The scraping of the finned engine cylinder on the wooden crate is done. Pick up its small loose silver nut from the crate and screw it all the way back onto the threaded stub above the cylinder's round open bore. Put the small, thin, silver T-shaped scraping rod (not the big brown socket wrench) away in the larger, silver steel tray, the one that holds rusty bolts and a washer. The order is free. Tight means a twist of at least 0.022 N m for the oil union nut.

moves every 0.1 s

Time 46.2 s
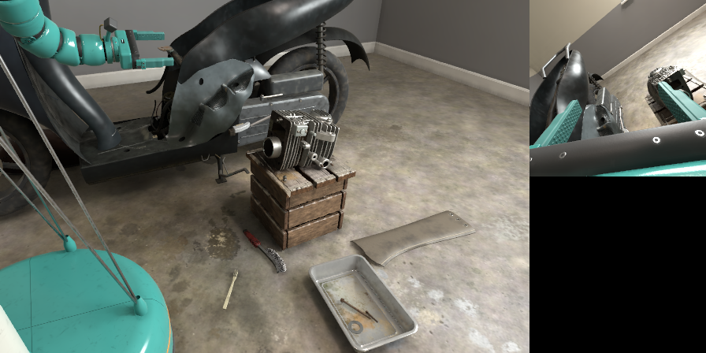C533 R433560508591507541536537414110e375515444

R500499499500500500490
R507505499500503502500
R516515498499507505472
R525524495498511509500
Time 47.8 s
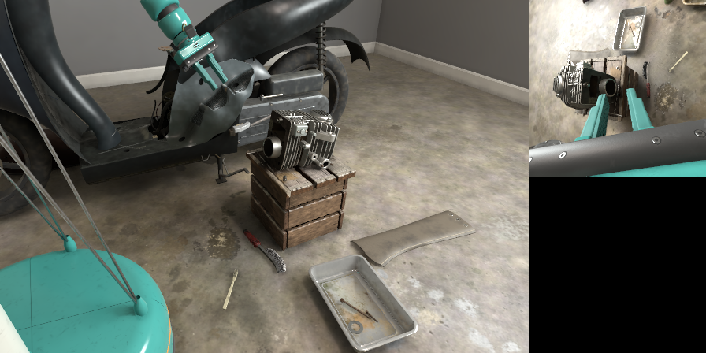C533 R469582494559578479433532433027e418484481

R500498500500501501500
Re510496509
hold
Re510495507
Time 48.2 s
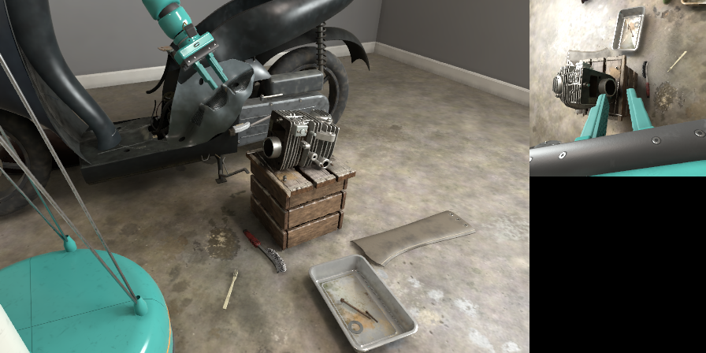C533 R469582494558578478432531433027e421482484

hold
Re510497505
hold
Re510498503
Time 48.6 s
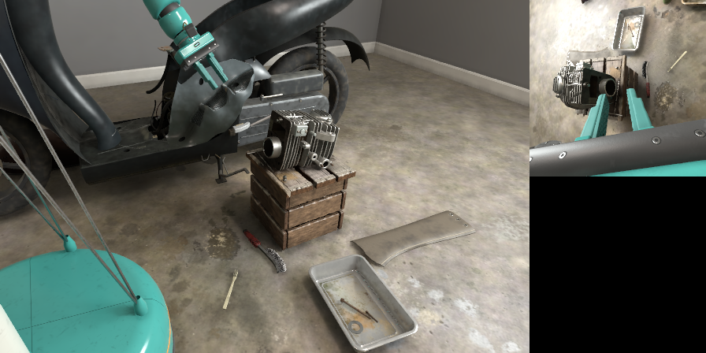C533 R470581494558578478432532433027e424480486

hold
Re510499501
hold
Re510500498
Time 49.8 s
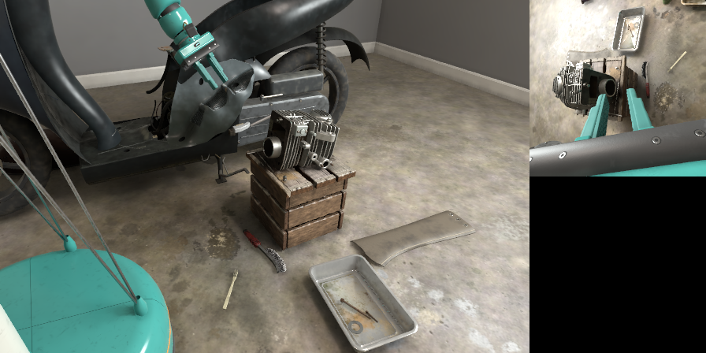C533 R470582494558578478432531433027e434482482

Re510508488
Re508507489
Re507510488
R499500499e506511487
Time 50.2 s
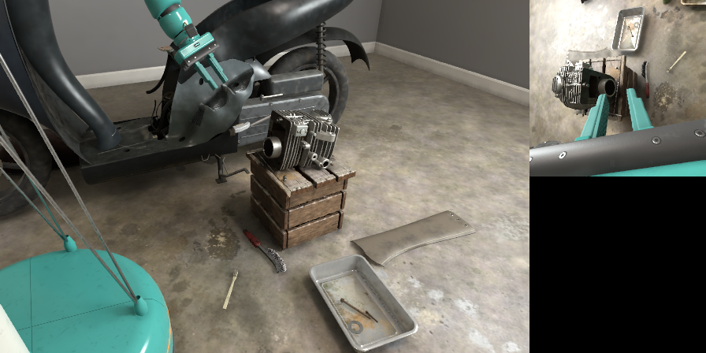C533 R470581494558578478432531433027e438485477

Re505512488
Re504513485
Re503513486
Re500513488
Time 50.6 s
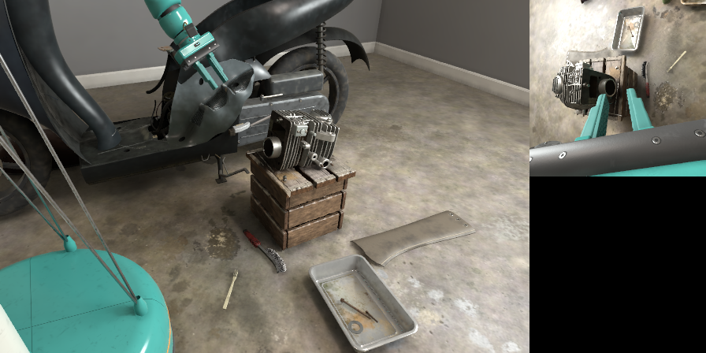C533 R469582494558578478432531433027e440490471

R499500500e498511488
Re496513488
Re495513488
R500499500e494512489
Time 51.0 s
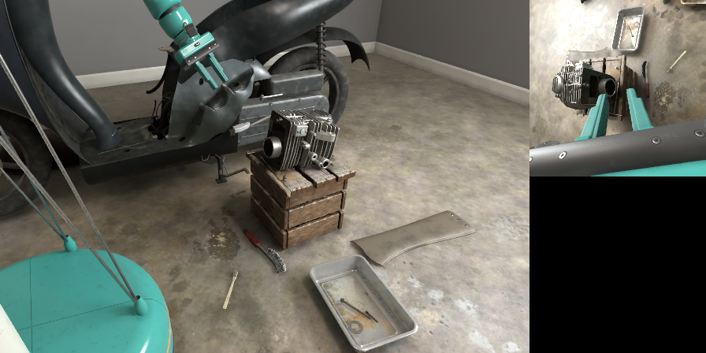C533 R470581494558578478432531434027e438495467

Re492512489
Re490512489
Re487513490
Re485513490
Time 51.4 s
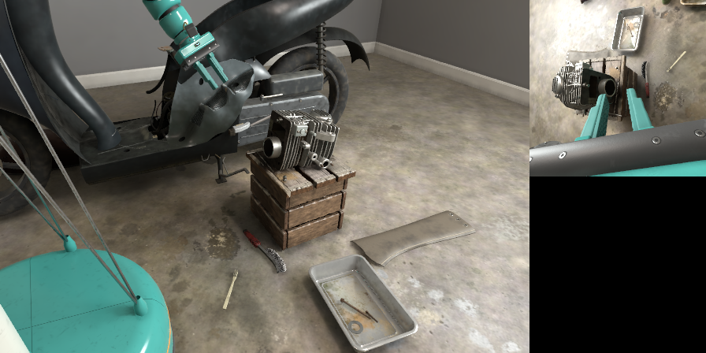C533 R470581494558578477432531434027e434500462

Re485512492
Re486511493
Re486511494
R501499499501501501497e488511496
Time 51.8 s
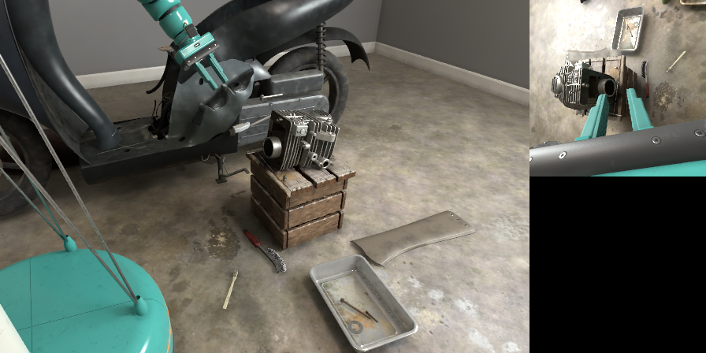C533 R470582494557579478432531434027e428505459

R511492498505508506500
R524486494510516512507
R532481490513521516500
R536477490514522516500
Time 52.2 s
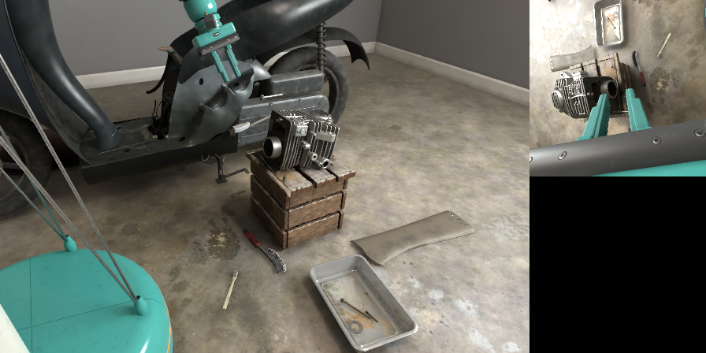C533 R478577492540589479416526452024e432504456

R539475489514521514500
R541473487515521512500
R541472484515520511500
R541473481515519510500
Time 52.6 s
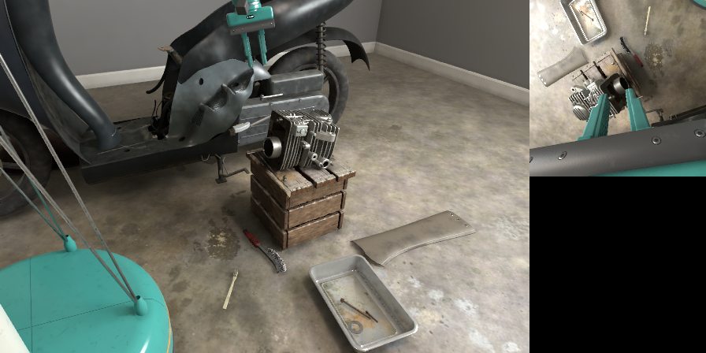C533 R498564485515599494402514489024e445498453

R539475481513518508500e533494489
R534477481512516506500e532495488
R527481485509512505500e525494490
R518487489507509504500e519495492
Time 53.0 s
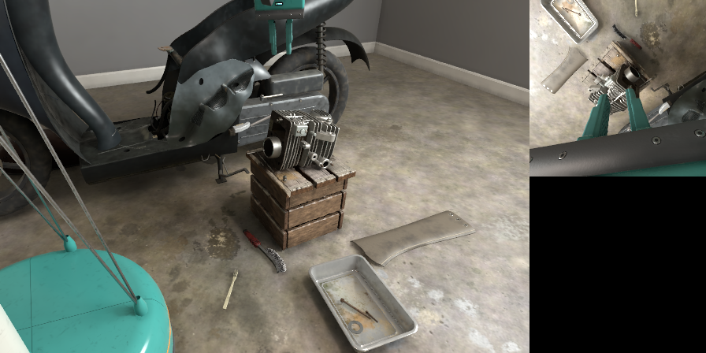C533 R511556478506600508401505511024e458495448

R510492494
hold
R499499499
hold
hold
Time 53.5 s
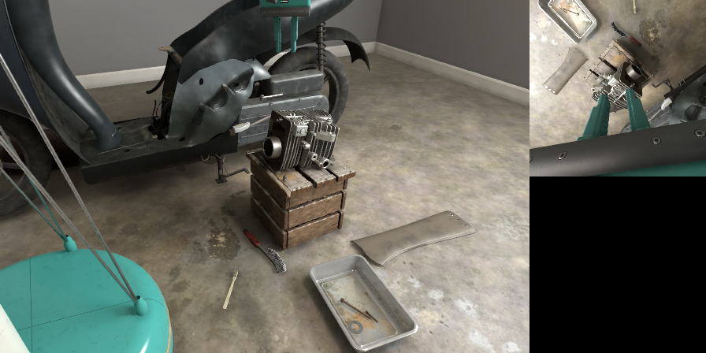C533 R513555477505599510401504514024e460494447

hold
hold
R499498499
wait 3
R499500500
R499502500e500504500
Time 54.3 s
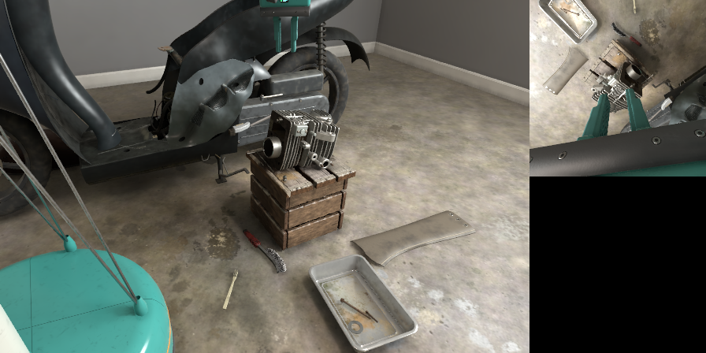C533 R513554477505599510401504514024e460494447

R499506499e500507500
R499509499e500510500
R499512500e501514500
R499516500e501518500
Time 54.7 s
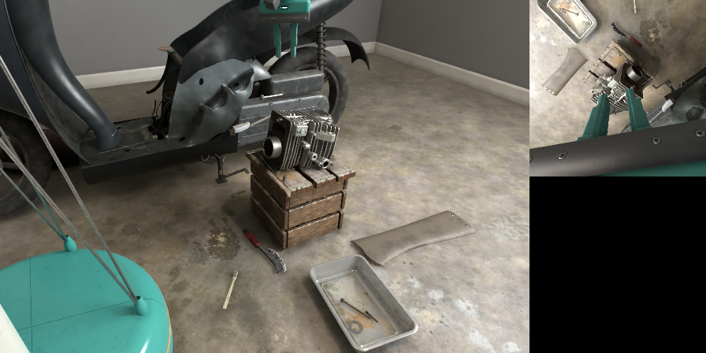C533 R513559477505599510401504514024e460498447

R499520500e500520500
R499522500e500522499
R499524499e501523498
R499521499e501521499
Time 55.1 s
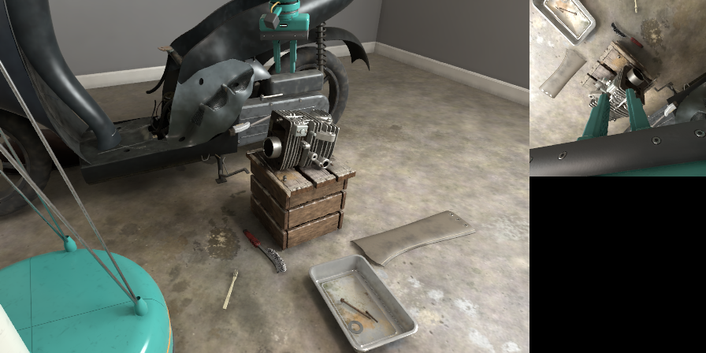C533 R513568477505599509401504514024e460507447

R499520500e501520499
R499516500e501518500
R499516499e500518500
R499518499e500520500
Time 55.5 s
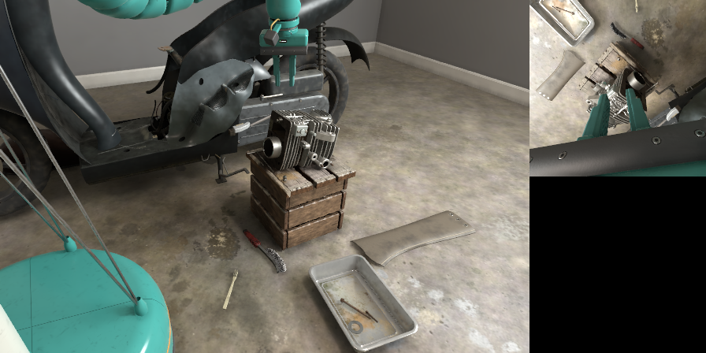C533 R513576477505599510401504514024e460515447

R499521500e501521500
R499520500e501521500
R500519500e501521500
R500519500e501521500
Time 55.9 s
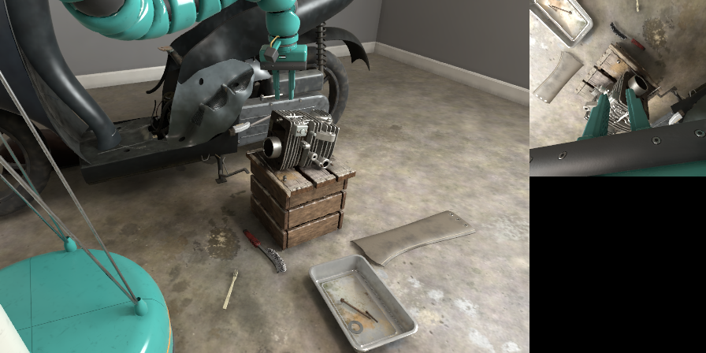C533 R513585477505599510401504514024e460524447

R499521499e500521499
R499518499e500519499
R499516500e500517500
R499516500e501518500
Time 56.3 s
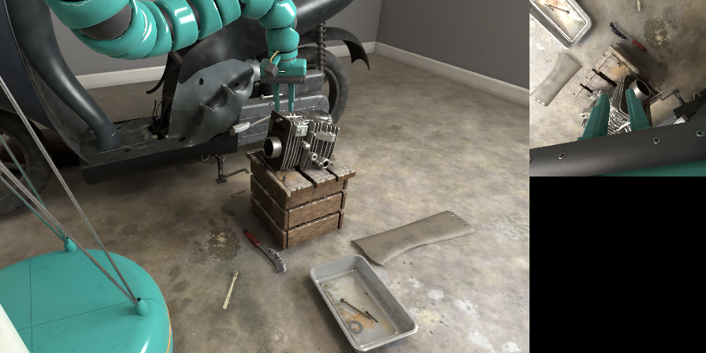C533 R513593477505599510401504514024e460532447

R499517499e501518500
R500517500e501519500
R499518500e501520500
R499519500e500520500
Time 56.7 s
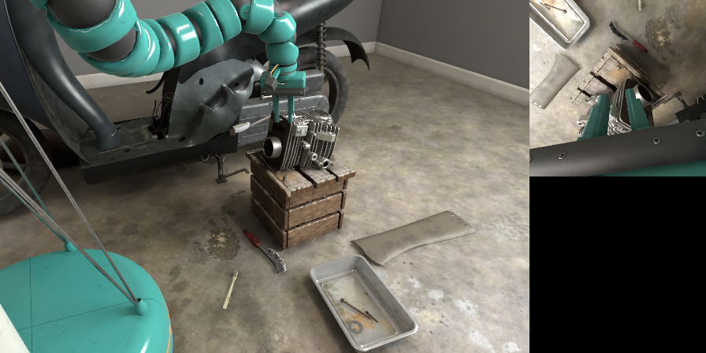C533 R513602477505599510401504514024e460540447

R499519500e500520500
R500519499e501520500
R500518499e501520500
R499520500e501521500
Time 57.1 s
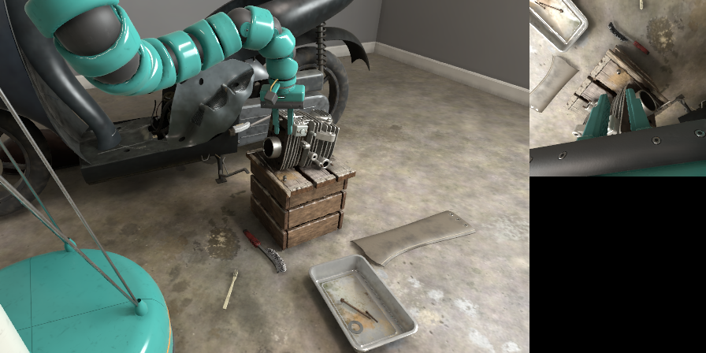C533 R513610477505599510401504514024e460549447

R499520500e500521500
R499520500e500522500
R500520500e501522500
R500520500e501522500
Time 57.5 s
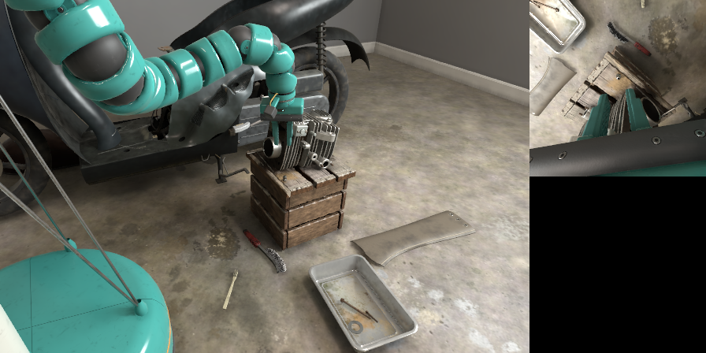C533 R513618477505599510401504514024e460558447

R499521499e500522499
R499519500e500520499
R499517500e500517500
R500517500e500518500
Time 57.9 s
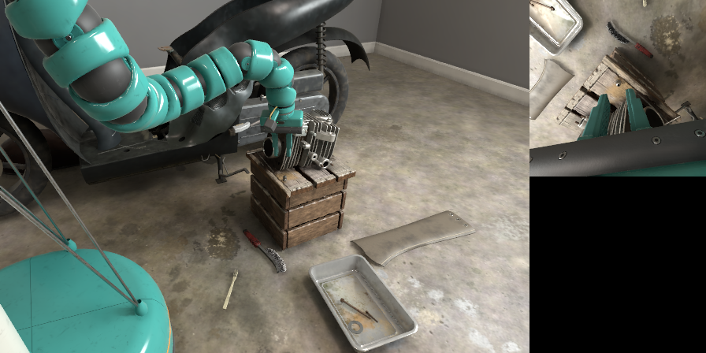C533 R513627477505599510401504514024e460566447

R500517499e500519500
R500518500e500520500
R499519500e500520500
R499520500e500520500
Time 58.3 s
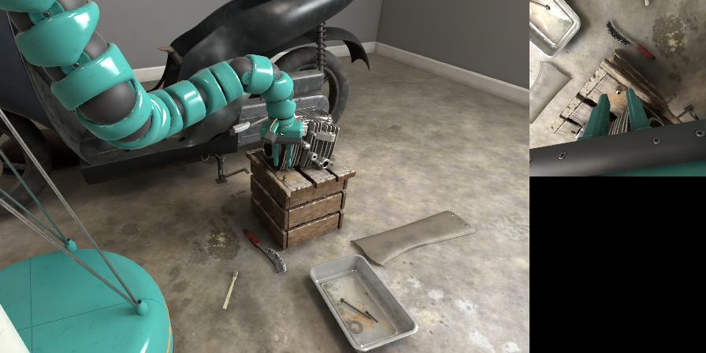C533 R513636477505599510401504514024e460575447

R499518499e500520500
R500515499e500518500
R500512500e500515501
R499509501e500511501
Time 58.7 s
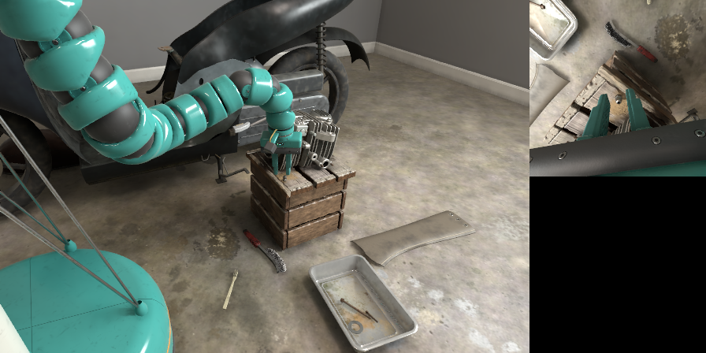C533 R513643477505599510401504514024e460582447

R499505500e500506501
Re501503500
hold
hold
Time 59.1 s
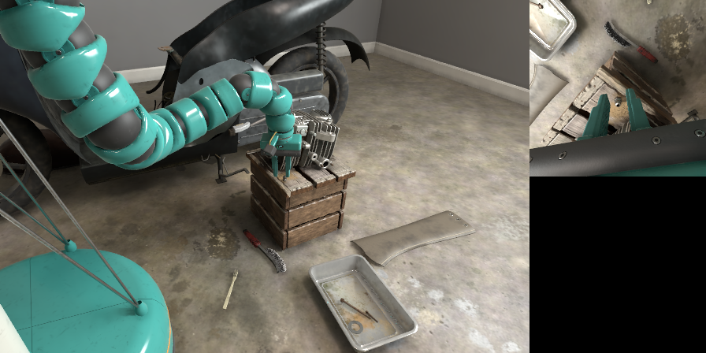C533 R513644477505599510401504514024e460584447

hold
hold
R503506508501500500503
R505512515
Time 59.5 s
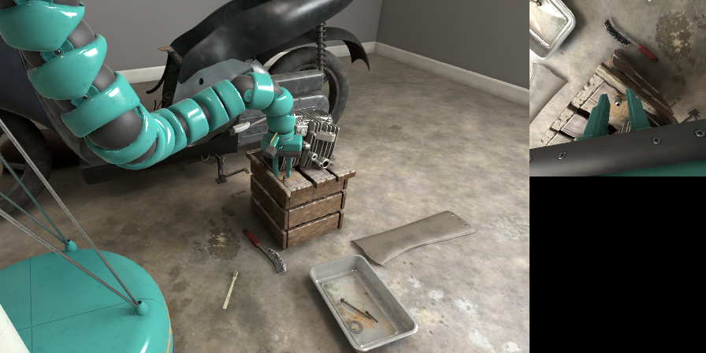C533 R514646479505599510401503514024e461584447

R505515515
R504514513
R504511509501501499496
R502509505
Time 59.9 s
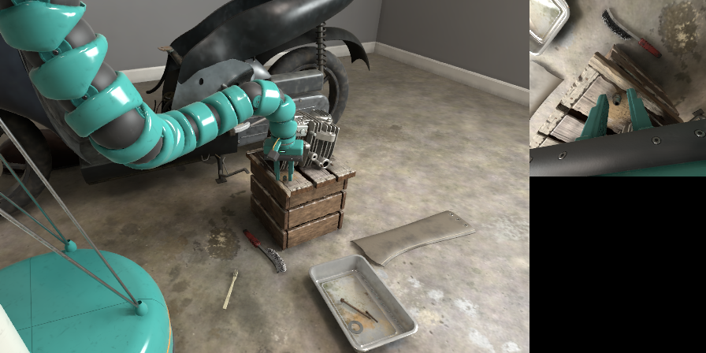C533 R515652484505599510401503515027e466586447

R501505502
R500501500501500500506
hold
R500500500500500499477
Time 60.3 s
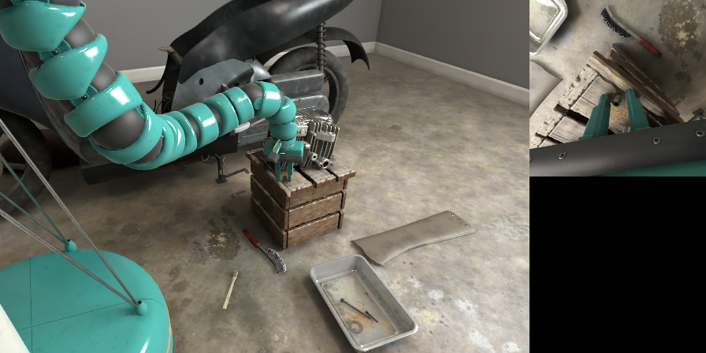C533 R515653484504599511401503515014e466587447

hold
hold
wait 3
R500489493
R498478487
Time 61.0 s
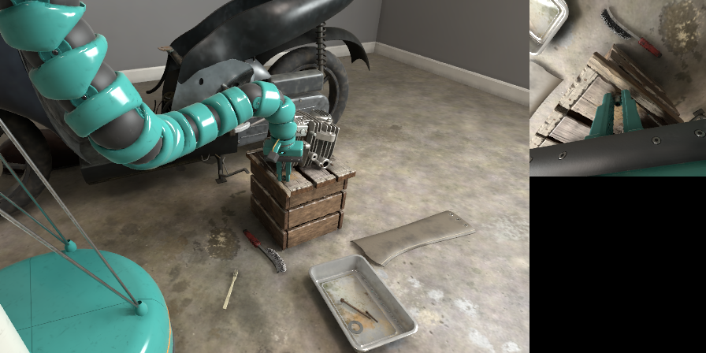C533 R515652483505599511401504515013e465587447

R493468484502500496500e475484503
R490464485503500492500
R487469494506501487500
R488477508509501481500
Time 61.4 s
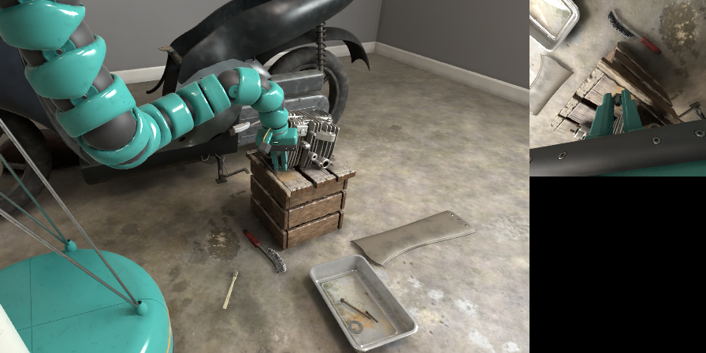C533 R511638478516597517402513516013e450581448

R488481516511502476500e440513492
R487481518512502474500e441526483
R488478519514502473500e446528477
R489477520514502473500e451524475
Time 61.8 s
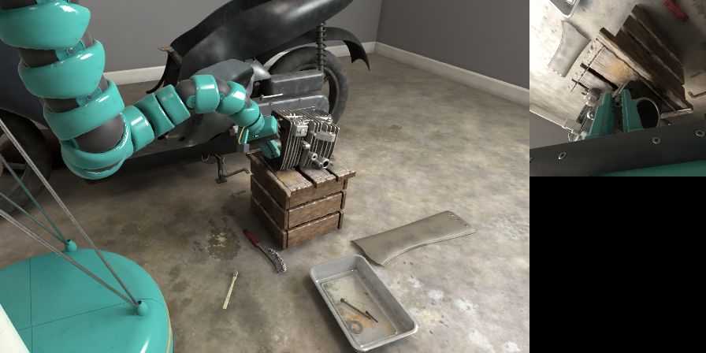C533 R507631484544585530410538522013e426588442

R487477520514502474500e454519475
R486476520515502474500e458516476
R486476518515502473500
R485476518515502473500
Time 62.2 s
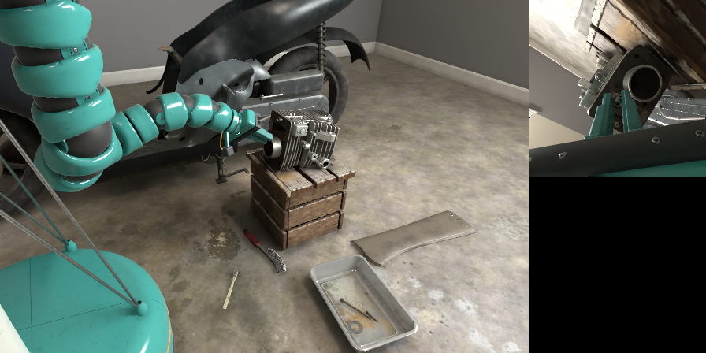C533 R502621492574552543433565537013e410595433

R488476521514500476500
R494480522512499479500
R504487520508499486500
R513493515505500493500
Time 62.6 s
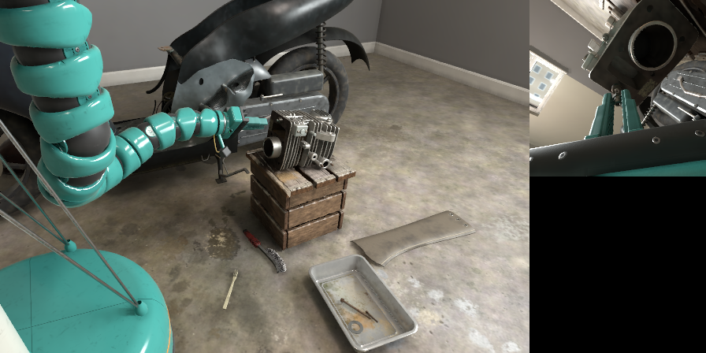C533 R500613501585521548454575549013e411608428

R512498509502500497500
R506499504
hold
hold
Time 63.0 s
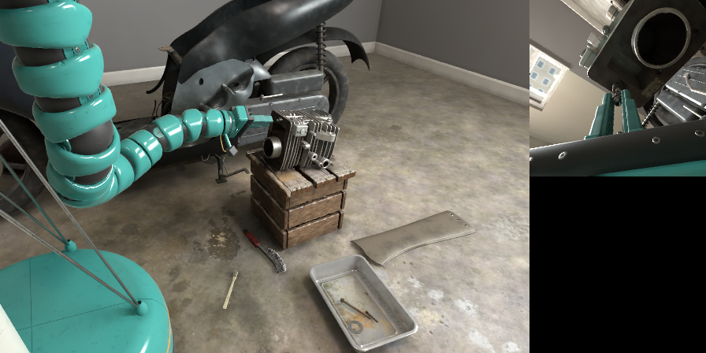C533 R504612504586518548456575550013e415610429

hold
R501499501
R502499502
R504499503500499501500
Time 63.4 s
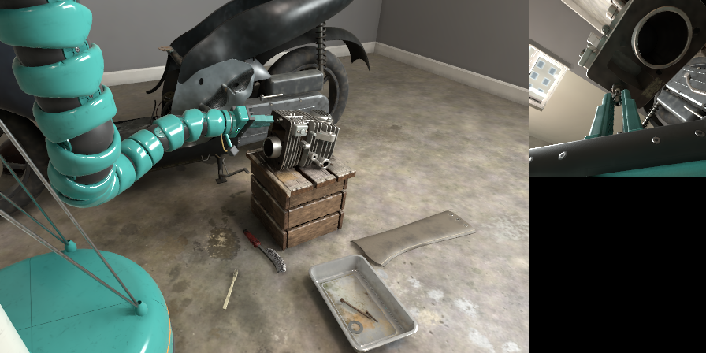C533 R504613504586518548456575550013e415610430

R504499503
R504499503
R503499503
R504500503
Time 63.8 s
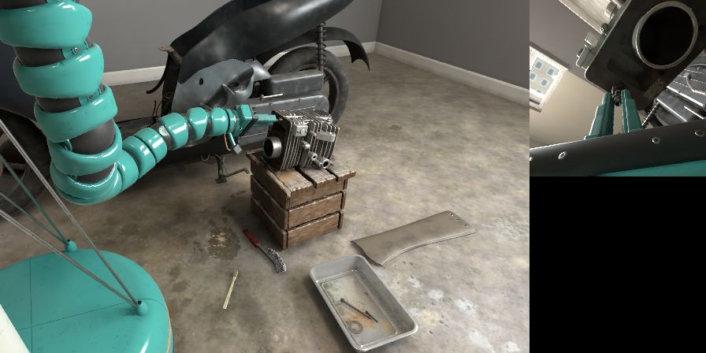C533 R507613506585519549455574549013e417609431

R504501502
R504501502
R504500503
R504500503
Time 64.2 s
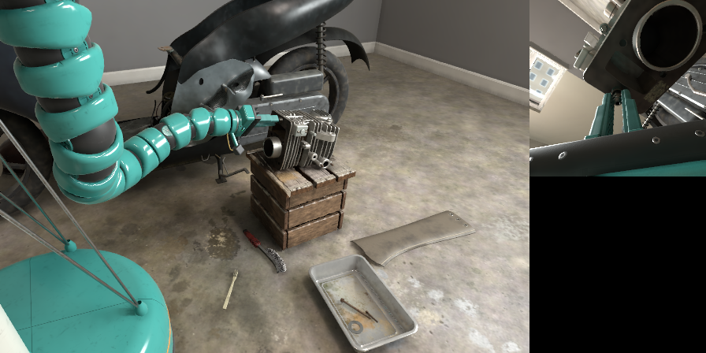C533 R508613506585519549455575549013e419609432

R499499500
hold
hold
hold
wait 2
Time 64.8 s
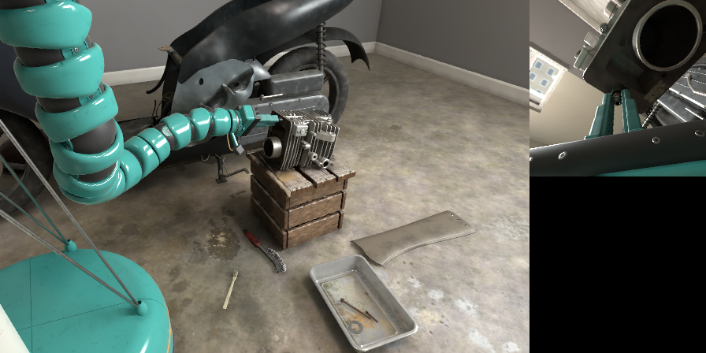C533 R508613506585519549455575549013e419609432

R499498500518504511500
R499498500537508521500
R499498500545510525500
R499498500545510526500
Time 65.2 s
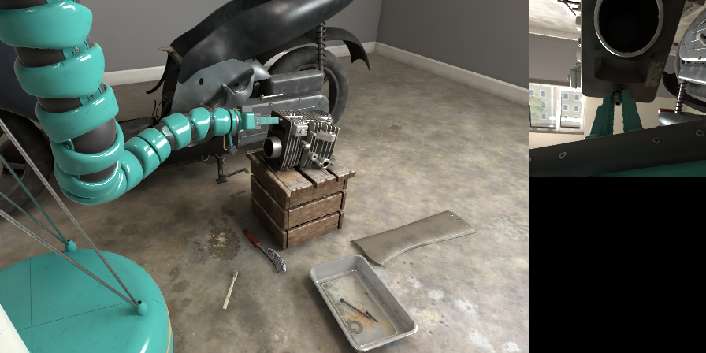C533 R508613506585519548448526581013e419610432

R499498500546509526500
R500498500546510526500
R500498500546510526500e498498500
R499498500546510526500
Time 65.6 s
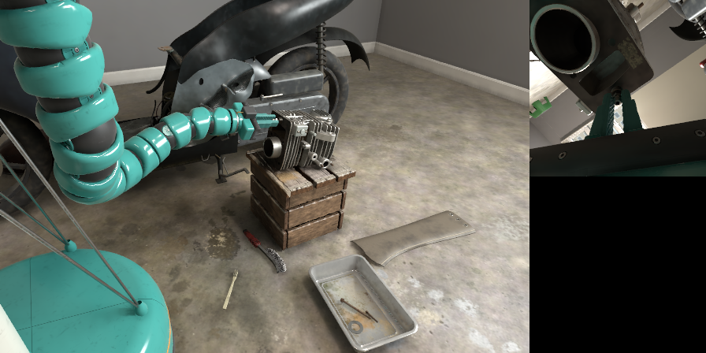C533 R508613507585520549465451580013e419609432

R499498499546510525500
R499498500545510525500
R499498500545510526500
R499499499546510526500
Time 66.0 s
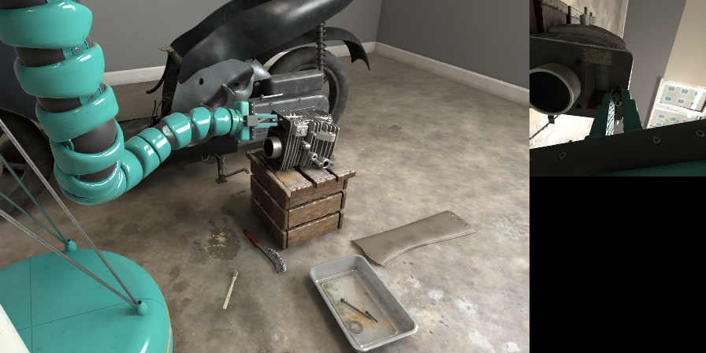C533 R508613507585519549503405532013e419609432

R499498499546510526500
R499498499543510524500
R499498499527507515500
R499499499510502506500
